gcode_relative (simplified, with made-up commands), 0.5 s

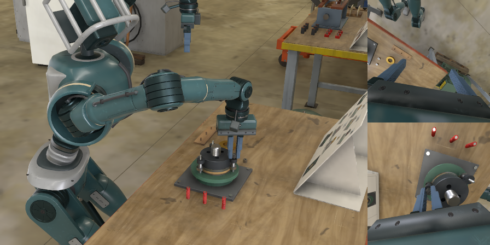R 485 -146 105, 0 0 -100, -99 -10 0, 12. L 325 328 295, 0 0 -100, 0 100 0, 110. Base. Camera 371 -1418 822, -3 90 -44, 100 4 2

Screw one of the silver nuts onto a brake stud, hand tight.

T1 G91 G1 X-0.8 Y-0.2 Z-1.1 A0.0 B-0.1 C-24.7 S0.3
